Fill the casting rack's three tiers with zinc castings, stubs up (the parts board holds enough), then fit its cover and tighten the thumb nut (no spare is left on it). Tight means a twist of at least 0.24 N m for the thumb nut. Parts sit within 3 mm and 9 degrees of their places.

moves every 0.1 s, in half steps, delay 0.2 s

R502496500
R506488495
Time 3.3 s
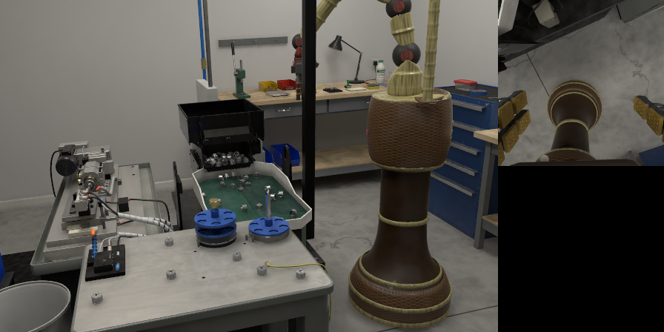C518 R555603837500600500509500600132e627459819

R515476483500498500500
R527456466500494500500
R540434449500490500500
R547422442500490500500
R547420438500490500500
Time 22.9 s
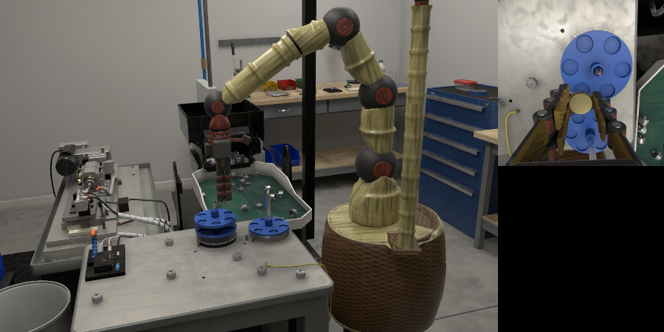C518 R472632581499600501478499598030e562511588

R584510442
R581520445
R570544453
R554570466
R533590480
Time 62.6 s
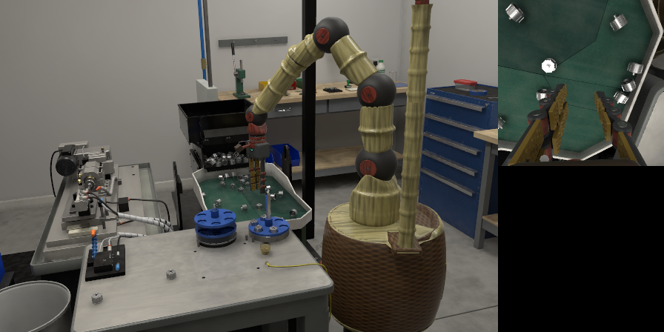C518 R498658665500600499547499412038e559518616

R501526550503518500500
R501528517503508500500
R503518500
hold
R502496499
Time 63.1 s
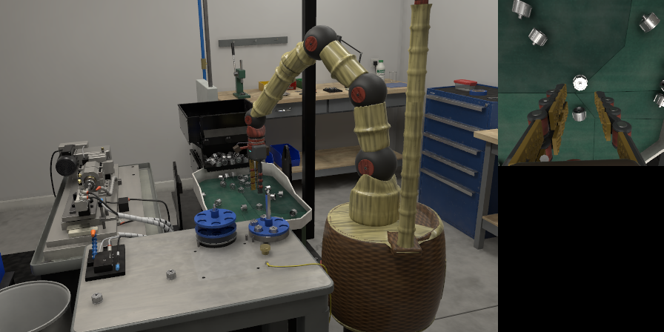C518 R497665680500600499531499405038e553524627

hold
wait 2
R500496497
R501496494
hold
hold
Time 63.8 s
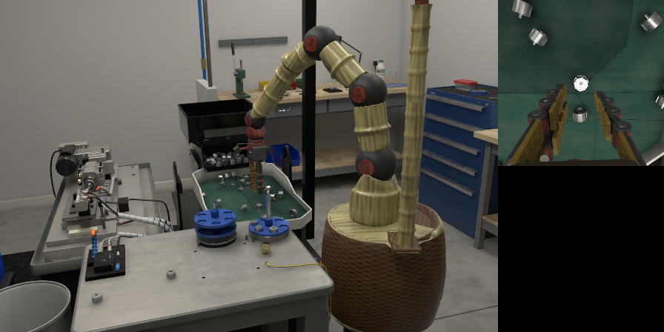C518 R497665680500600500531500405038e553524627

hold
R504510499
R504522499
R506538501
R506546501
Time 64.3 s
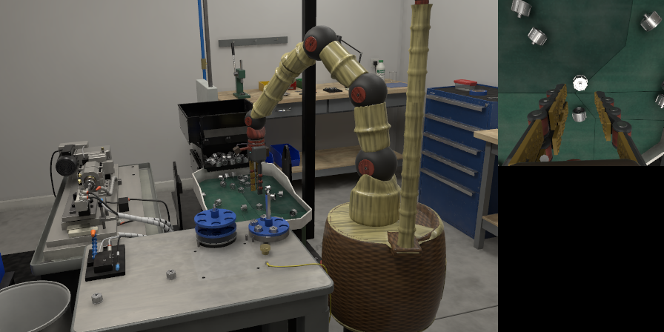C518 R497666679500600500531500405038e553524627

R504548499
R502542499
R502534499
R503526498
hold
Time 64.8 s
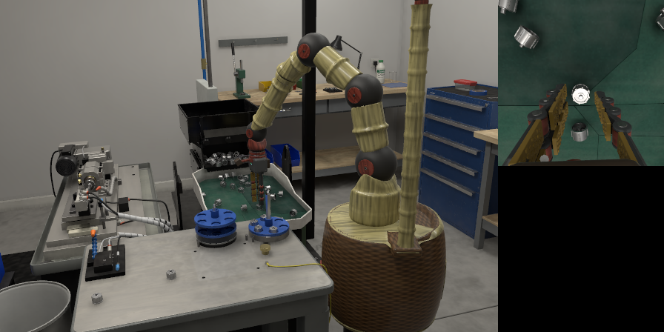C518 R497678680500600500531500405038e548530633

R502500499
hold
R502496496500500500462
hold
R502496499
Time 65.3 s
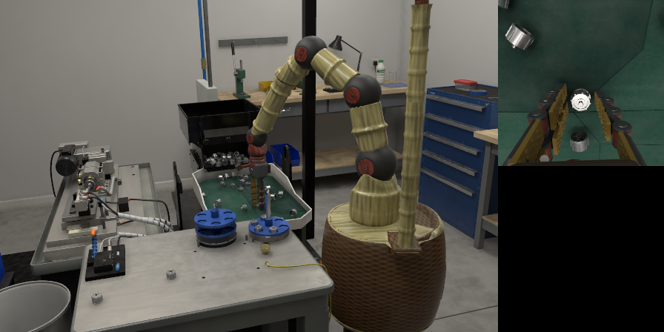C518 R497682680500600500531500405038e546532634

hold
hold
hold
hold
hold
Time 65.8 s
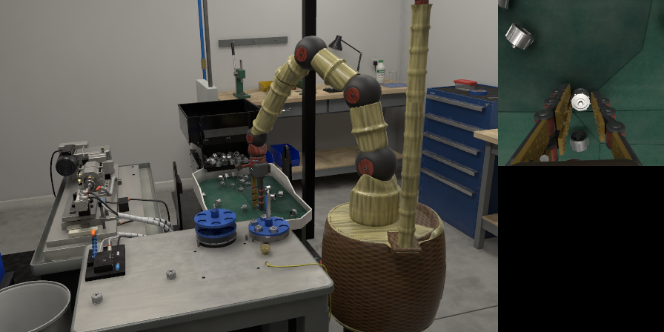C518 R497682680500600500531500405027e546532634

hold
hold
R500478497
R502456493
R508432474
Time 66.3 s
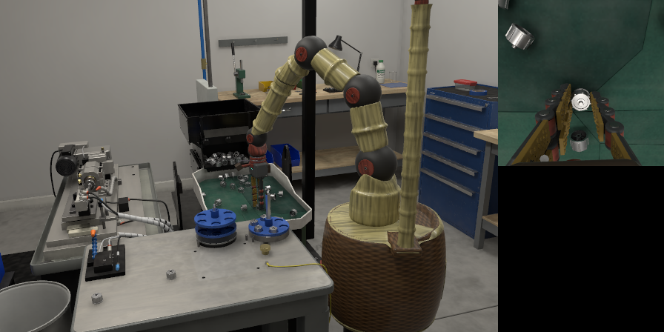C518 R497682680500600499531500405026e546532634

R513422447
R517430424
R519448407
R520464399
R522472395
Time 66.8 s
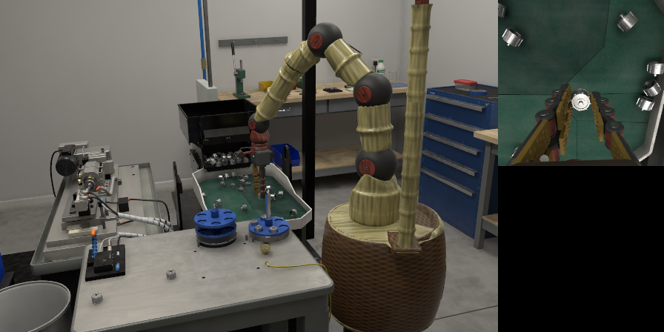C518 R500665667499600501531501405026e556522622

R524478393
R524478393
R523480392
R523480392
R524480393
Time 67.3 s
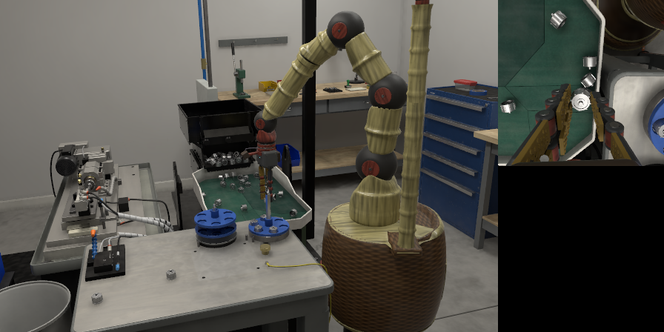C518 R506658639499600501531501405026e568514605

R523480396497500500500
R523486399
R521496406
R514510433
R509522465
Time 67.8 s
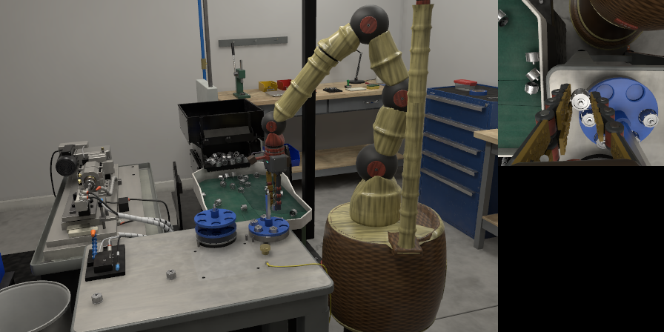C518 R512655611499600502531502405026e582511593

R503516488
hold
R503498500
hold
hold
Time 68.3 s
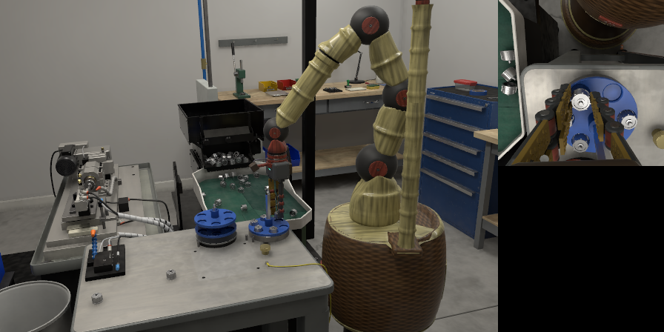C518 R513658603500600500531500405026e583511592

hold
R502498503
R504498505
R502498503
hold
hold
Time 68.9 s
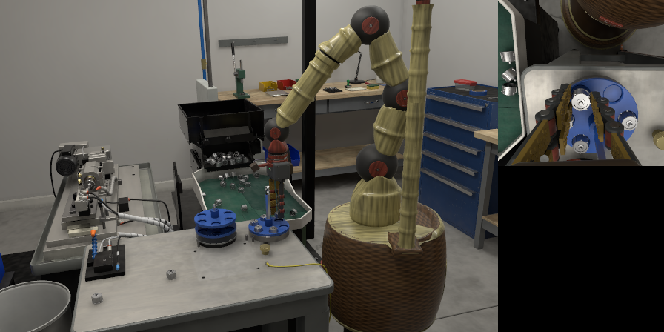C518 R514658604500600500531500405026e583511592

R501506502
R504516502
R504518502
R501514502500500500510
R503508500500500500509
hold
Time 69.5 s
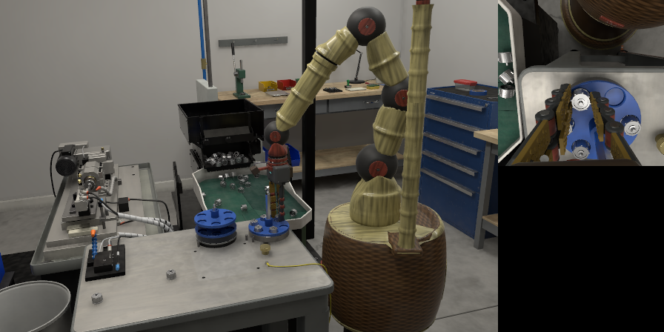C518 R513661604500600500531500405026e580512593

hold
hold
hold
hold
hold
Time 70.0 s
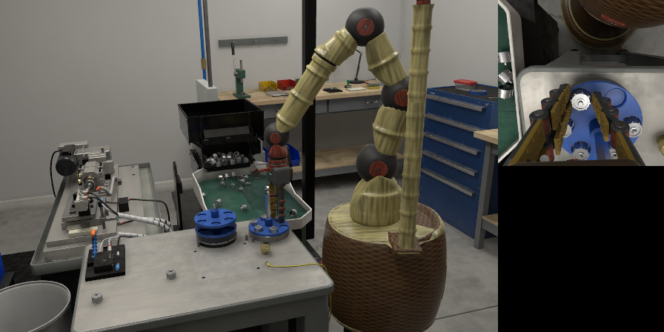C518 R514662604500600500531500405034e579512593

R501486502
R501464502
R503430500
R503406500
R503396500
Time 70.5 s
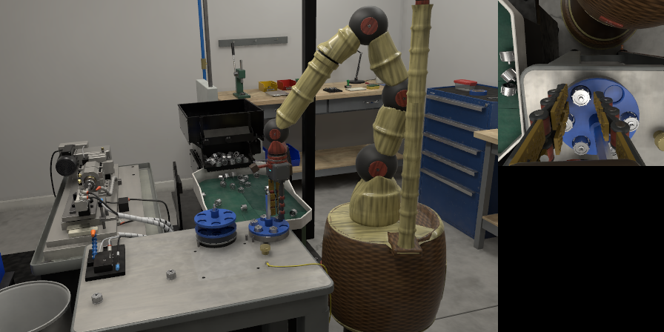C518 R513657604500600500531500405035e582511592

R497394500500498500503
R488396491499492498500
R474404480500486497500
R456430463500476497500
R443460448499468498500
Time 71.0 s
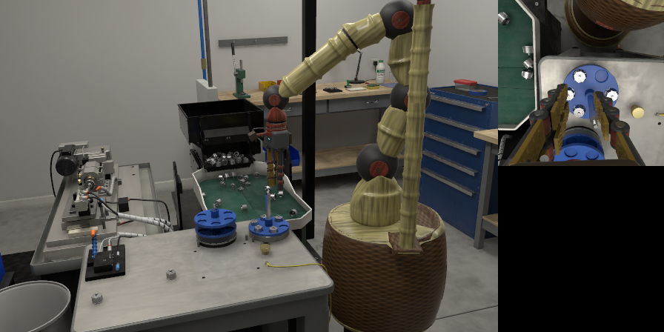C518 R512630602499600500535500406035e601508589

R436488443499464498500
R436506443497464500500
R438518442498464501500
R438526442498462501500
R438530442498462501500
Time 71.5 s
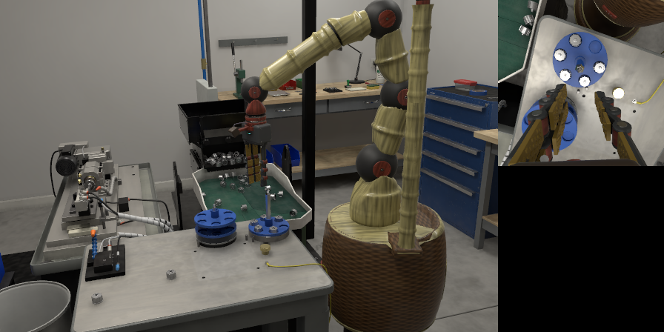C518 R496624588501600501561500421038e591507591

R436530443497464502500
R438530442497464502500
R438530442498462501500
R436530443498462501500
R436528443497464502500
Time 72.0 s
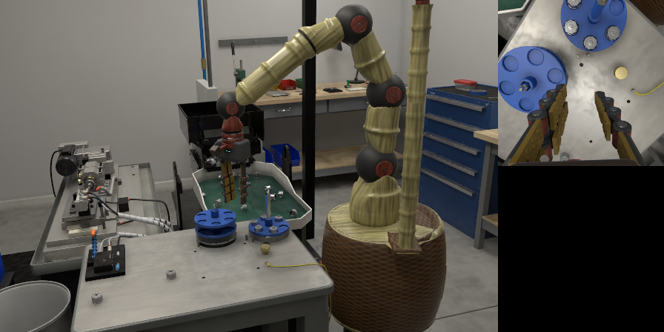C518 R479633572501600501585500447038e570510587

R438528442497464502500
R438530442498464501500
R436530443498464501500
R435530442498462501500
R435530442497462502500
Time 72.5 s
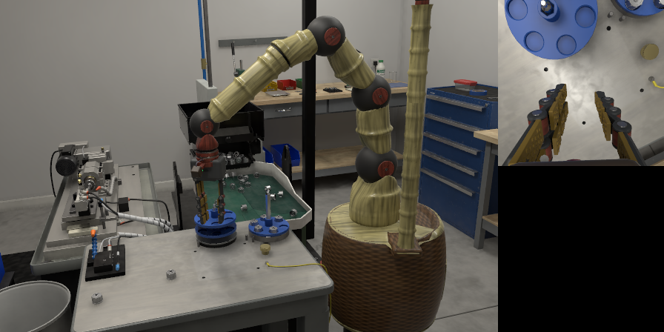C518 R461641555501600501598499478038e549517580

R438530442498464504500
R438528442498464504500
R438530442498464501500
R440534445498464501500
R445538452498468501500
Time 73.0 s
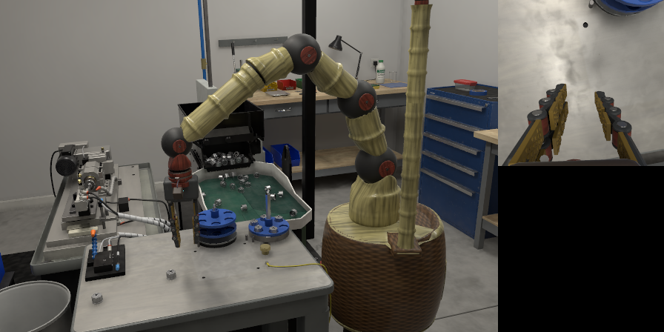C518 R443650539500600501599499513038e532527570

R467538470497480502500
R489534489
R500518500498498504500
hold
hold
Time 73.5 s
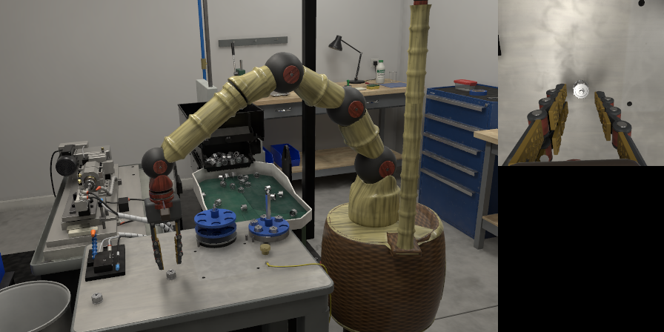C518 R433660530501600500595499531038e520538563

R503498500500500500500
hold
R501500502500494500500
R500506503500486500500
R501516504500478500500
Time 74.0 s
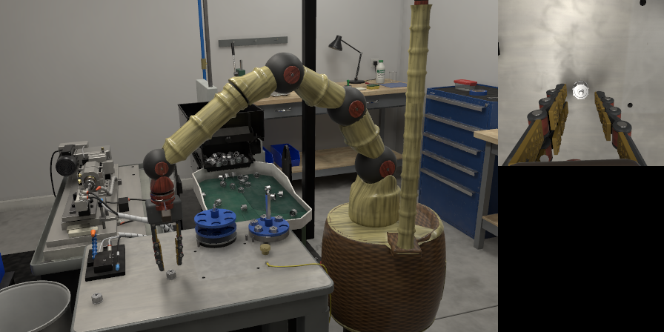C518 R434660530500600500595500532038e520539563

R502526506500476500500
R502530503500484500500
R501528502
R501514502
hold
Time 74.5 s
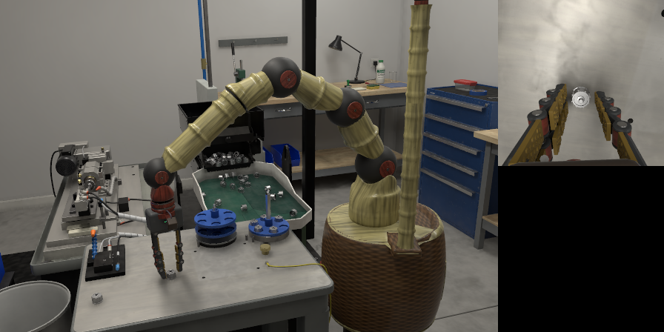C518 R433667531500600500588499547038e517541563

hold
R504496502498500501462
Re486504495
hold
hold
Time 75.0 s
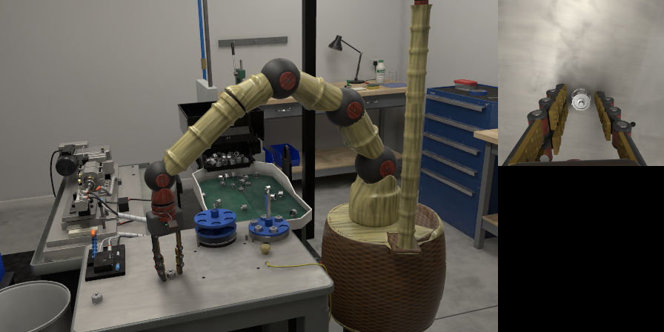C518 R433669531500600500588500547038e517542562

hold
hold
hold
hold
hold
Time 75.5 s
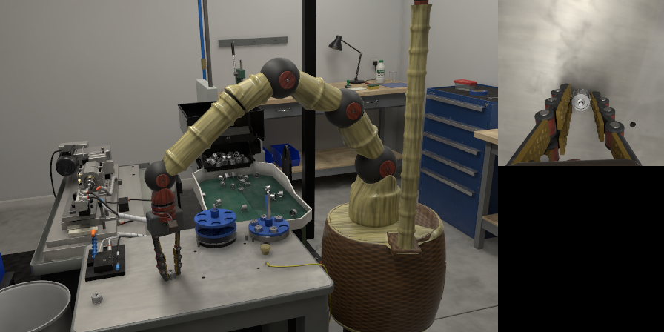C518 R433669531500600500588500547026e517542562

hold
hold
hold
R502494503
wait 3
R505478504500498500500
R513460507500494500500
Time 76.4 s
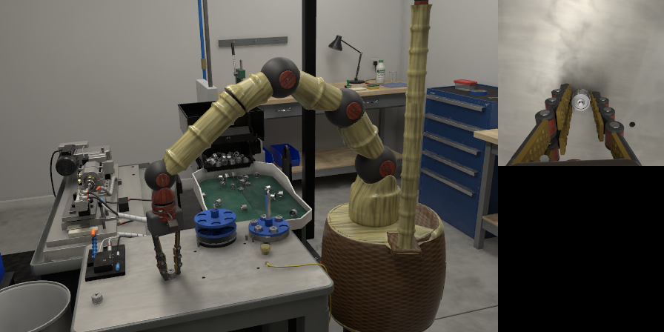C518 R433668531500600500588500547026e517542563

R537446525500484500500
R561442544500474500500
R576440555500468500500
R582442558502464499500
R584446559502464496500
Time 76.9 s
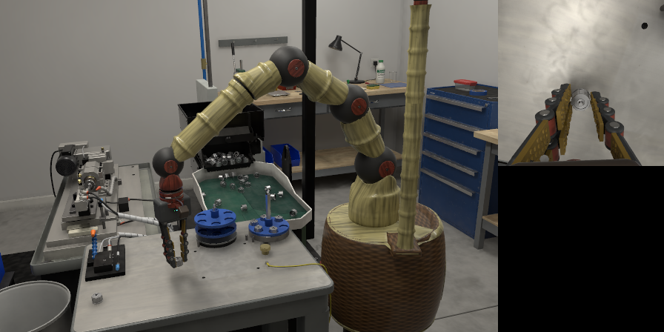C518 R440659536499600500582501557026e525533567

R582448558502464496500
R581448559500462497500
R582446561502462499500
R584446559502464499500
R584446559500464497500
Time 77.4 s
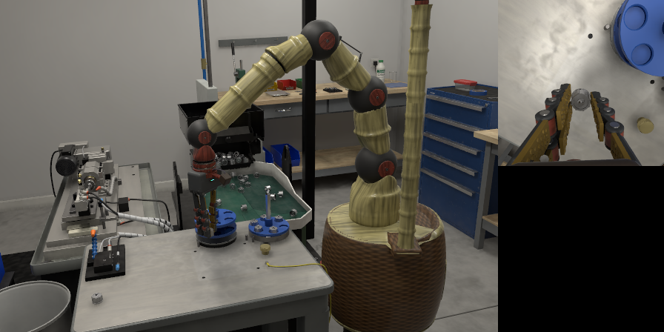C518 R462645552499600500558501581026e547518578

R584446559500462497500
R581446559502462499500
R581446559503462498500
R584446559502464496500
R584450559500464497500
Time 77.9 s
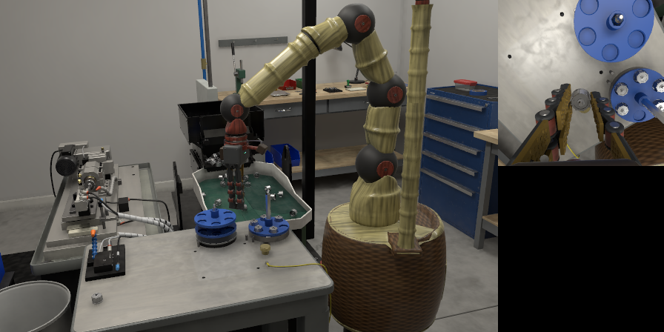C518 R484631568499600499527501596026e574509587

R582456561502462499500
R581472559503462498500
R578494556503466498500
R564528547502472499500
R545554536502480499500
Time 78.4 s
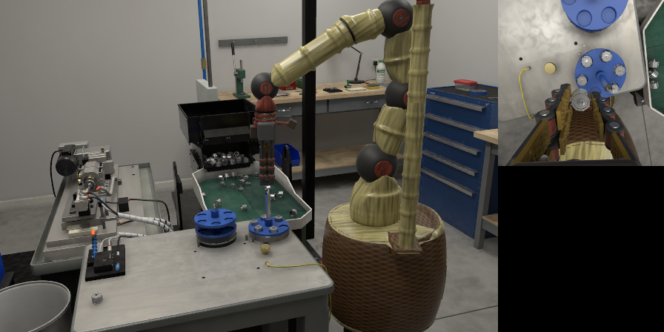C518 R506620584499600499492501600026e602507591

R526570520503488498500
R512574509502494499500
R505574504
R504574502
R504572502
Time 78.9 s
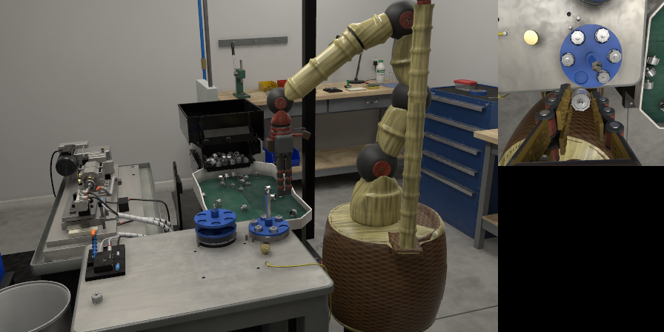C518 R516635592500600500475500597026e603509590

R504570502
R501558502
R501542502
R503520500
R504504502
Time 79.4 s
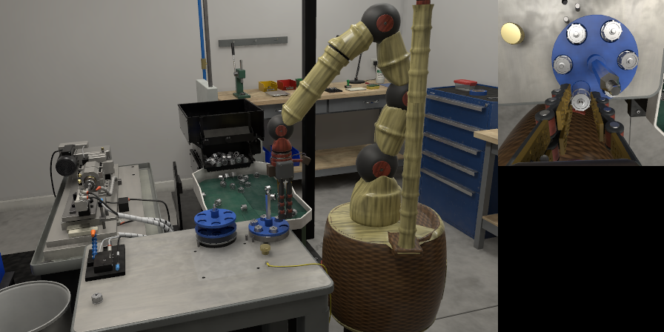C518 R516655592501600500475500597026e589510591

hold
hold
hold
hold
R501498502
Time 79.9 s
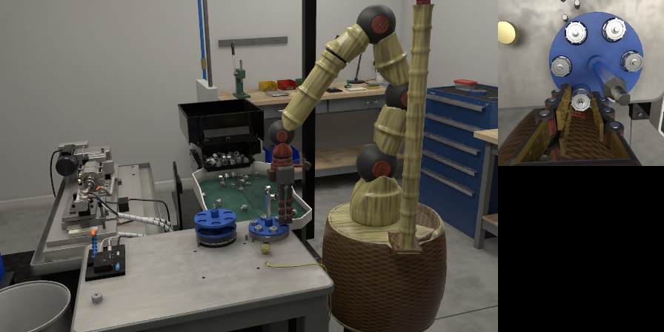C518 R517658592500600500475500597026e586511591

R501500502
hold
hold
R501496502
hold
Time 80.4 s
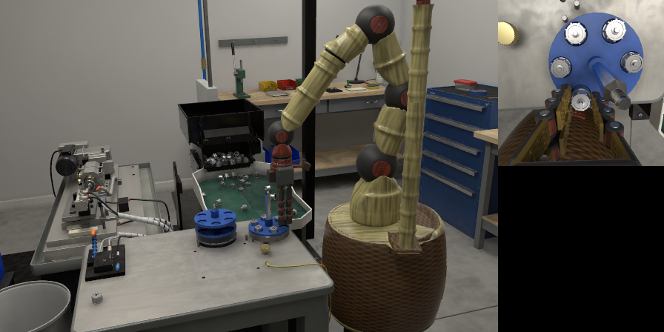C518 R516658592500600500475500597026e586511591

R501502502
R504512502
R504516502
R501516502
R501512502500500500510
R503504500500500500509
hold
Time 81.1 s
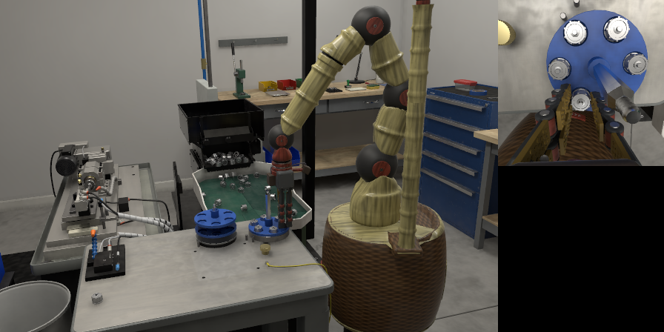C518 R516662592500600500475500597026e582512591

hold
hold
hold
hold
hold
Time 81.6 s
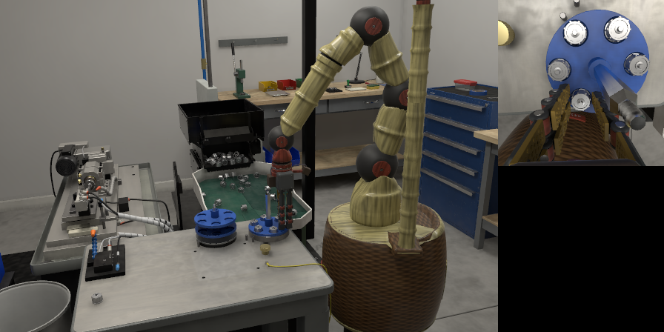C518 R516662592500600500475500597034e582512591

R502486503
R502464503
R503434500
R503412500
R501400502
R497396502500500500507
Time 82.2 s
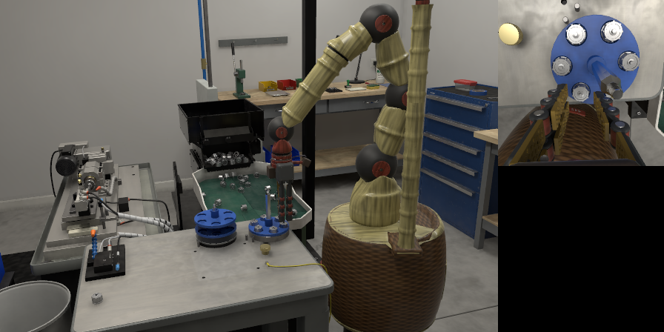C518 R517652592500600500475500597035e589510591

R483400501
R467408500
R439432499
R415458498
R404486496
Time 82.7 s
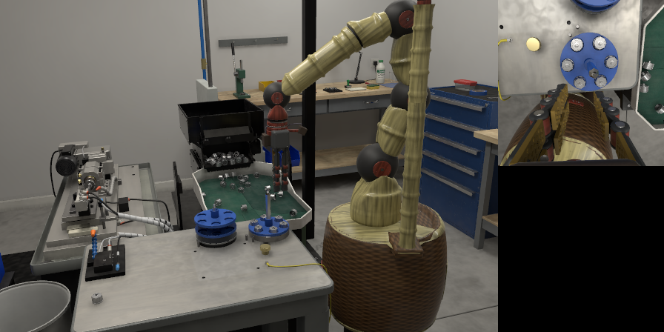C518 R511627591499600500475499597036e604508590

R401504496
R404518496
R406524496
R408528498
R408532498
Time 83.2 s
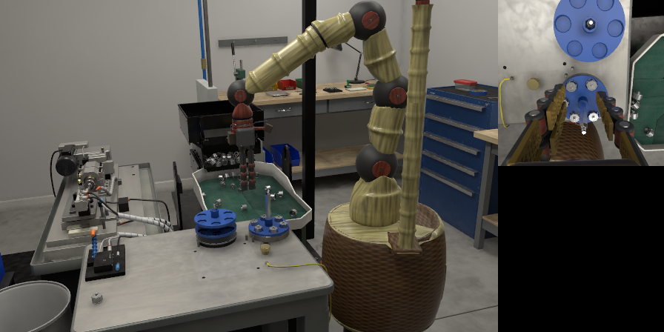C518 R485626590501600500475500597042e580508591

R412536497
R423540499
R454540500
R486534501
R501516502
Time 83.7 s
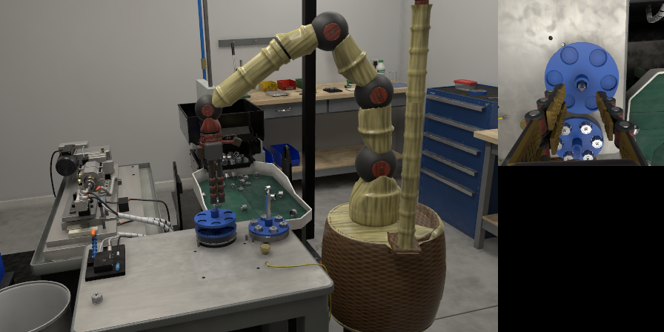C518 R462637588501600500475500597042e554514590

hold
R501498502
hold
hold
R501496502
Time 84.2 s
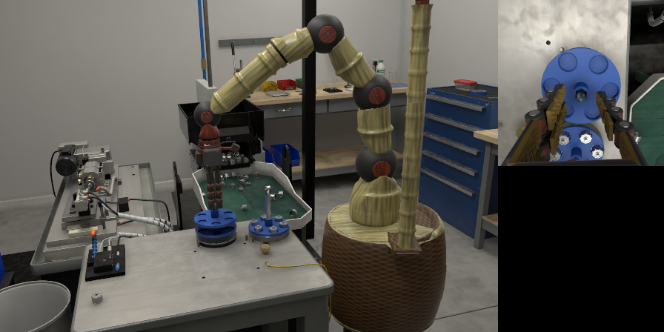C518 R461640588500600500475500597042e550516590

hold
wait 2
R502506503
R502516503
R504528502
R504536502
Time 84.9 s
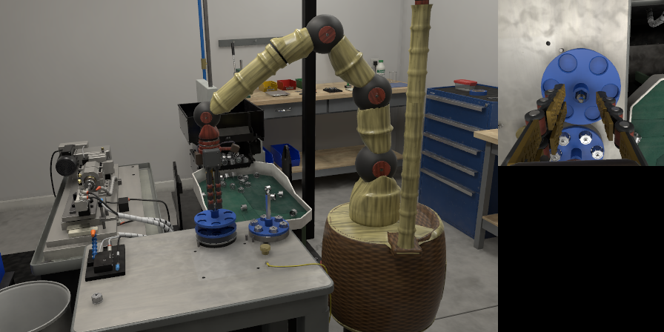C518 R461641588500600500475500597042e550516590

R504532502
R501522502
R501508502
hold
hold
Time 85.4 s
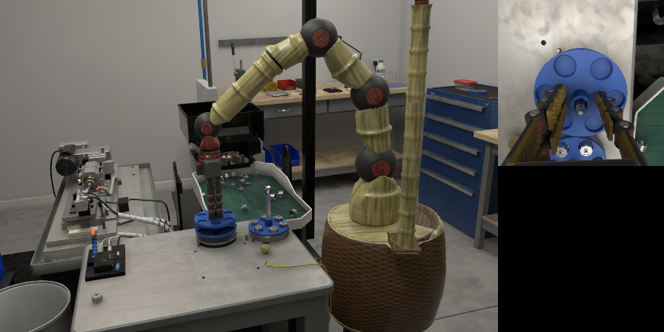C518 R461649588500600500475500597042e546518590

R502498503500500500460
R502498503500500500460
R501498502500500500460
hold
R503496500498500501460
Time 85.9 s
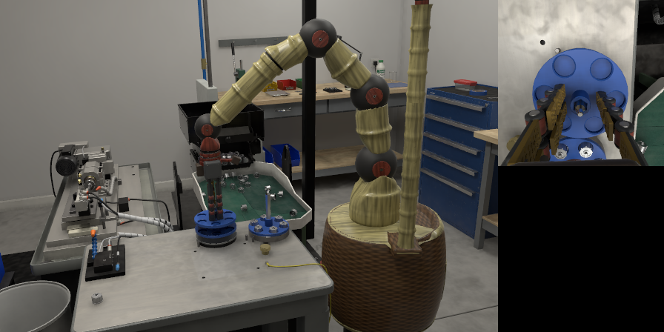C518 R461650589500600500475500597042e546518590

hold
hold
hold
hold
hold
